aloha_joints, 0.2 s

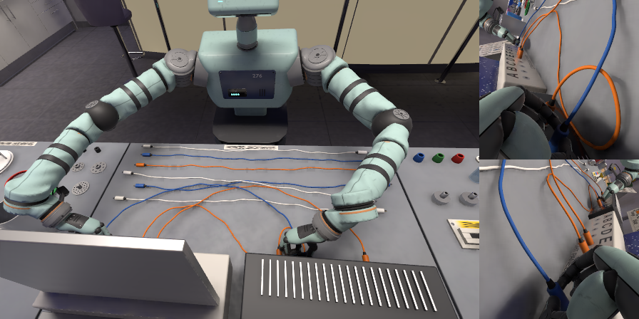R joints 76 61 -50 45 146 -94 -72, 653 -368 37, 29 0 -96, 0 100 0, 3, tips 15 27 90, 15 49 92, 5 37 55. L joints 81 53 -59 75 122 -64 -51, 655 144 36, 38 -1 -92, 1 100 0, 3, tips 14 -27 91, 15 -48 91, 5 -38 52. Torso joints 177. Base. Camera 857 60 634, -65 -10 -75, -8 99 -6
[1.406, 0.926, -1.038, 1.302, 2.122, -1.112, -0.889, 0.04, 0.014, -0.027, 0.091, 0.015, -0.048, 0.091, 0.005, -0.038, 0.052, 1.331, 1.062, -0.879, 0.788, 2.544, -1.648, -1.251, 0.03, 0.015, 0.027, 0.090, 0.015, 0.049, 0.092, 0.005, 0.037, 0.055, 0.177, 0.000, 0.000, 0.000]

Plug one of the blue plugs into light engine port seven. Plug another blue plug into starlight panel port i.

[1.405, 0.927, -1.037, 1.302, 2.122, -1.112, -0.890, 0.00, 0.017, -0.037, 0.087, 0.017, -0.039, 0.086, 0.005, -0.038, 0.052, 1.342, 1.049, -0.881, 0.759, 2.550, -1.672, -1.249, 0.00, 0.016, 0.036, 0.087, 0.017, 0.042, 0.089, 0.005, 0.038, 0.053, 0.177, 0.000, 0.000, 0.000]
